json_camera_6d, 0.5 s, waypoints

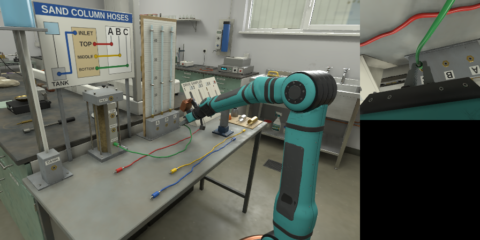R 16 20 1308, -62 40 67, -63 25 -73, 15. Base. Camera 1371, 4 -93 -36
{"arm": {"position": [0.016, 0.020, 1.308], "rotation": [0.464, 0.880, -0.096, -0.630, 0.252, -0.735], "gripper": 0.015}, "base": [0.000, 0.000, 0.000]}

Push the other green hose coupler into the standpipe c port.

{"arm": {"position": [0.004, 0.015, 1.313], "rotation": [0.465, 0.880, -0.095, -0.629, 0.253, -0.735], "gripper": 0.000}, "base": [0.000, 0.000, 0.000]}
